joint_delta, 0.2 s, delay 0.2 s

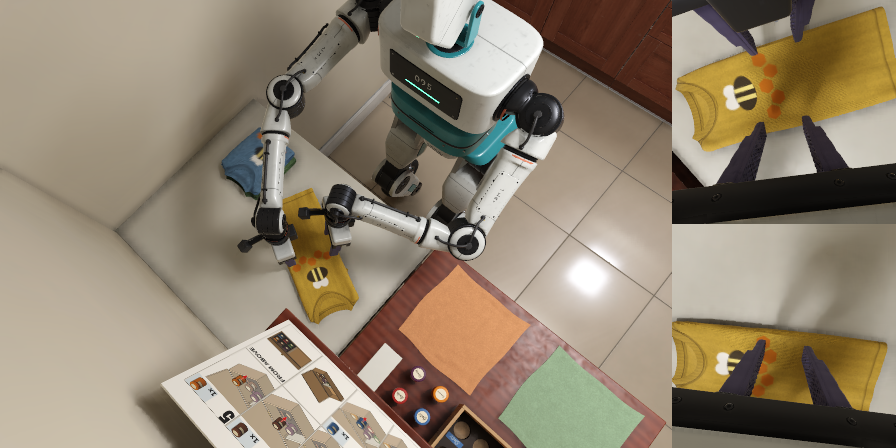R joints 85 4 -101 44 92 -78 -114, 610 -73 67, 5 -2 -100, -44 -90 0, 54. L joints 58 11 -65 88 48 -95 31, 505 -2 71, 21 -8 -97, -54 -84 -4, 54. Torso joints 346. Base. Camera 677 375 1348, -16 -30 -94, -69 72 -11

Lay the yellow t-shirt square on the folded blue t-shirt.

R498487501477498499478500 L491471510477487492570500 B500500500
